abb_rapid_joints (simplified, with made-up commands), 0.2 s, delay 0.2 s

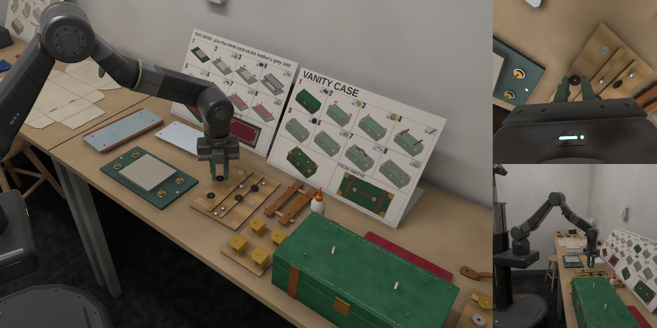R joints 5 57 62 0 61 110, 679 -120 42, 0 0 -100, 91 -42 1, 22. Torso joints 426. Base. Camera 312 -955 834, 37 68 -64, 88 -48 0
MoveAbsJ [5.0,56.7,62.0,-0.2,60.9,110.0], v10, fine, tool0;
g_MoveTo 22.4;
Set_torso [425.6];
Set_base [0.0,0.0,0.0];

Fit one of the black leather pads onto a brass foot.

MoveAbsJ [-0.6,47.8,77.2,-0.2,54.8,115.5], v400, fine, tool0;
g_MoveTo 18.4;
